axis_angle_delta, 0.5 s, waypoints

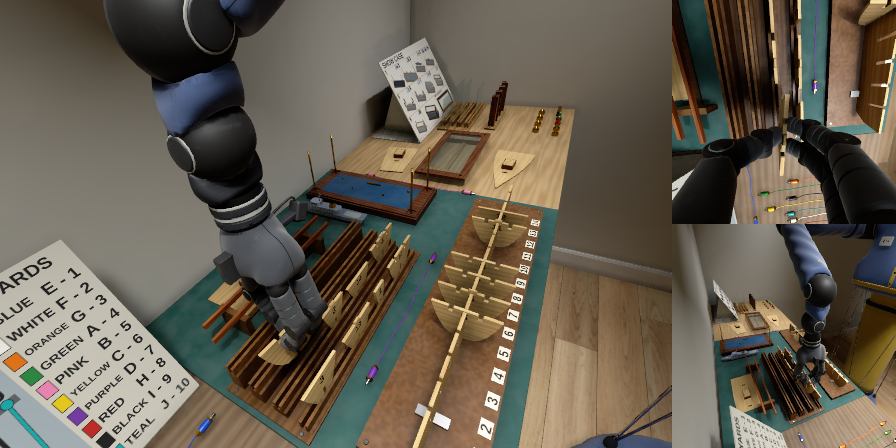R 766 115 140, -9 3 -100, -94 32 10, 0, tips 0 -12 176, 15 9 178, -15 9 178. Base. Camera 570 338 509, 34 -73 -59, -93 -34 -12

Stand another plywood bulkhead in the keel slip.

position: -8.2 -9.0 2.7; rotation: 0.00 0.02 -1.00 29.0; thumb: 0.0 2.4 -1.3; index: 0.0 -2.0 -0.9; middle: 0.0 -2.0 -1.0
base: 0.0 0.0 0.0
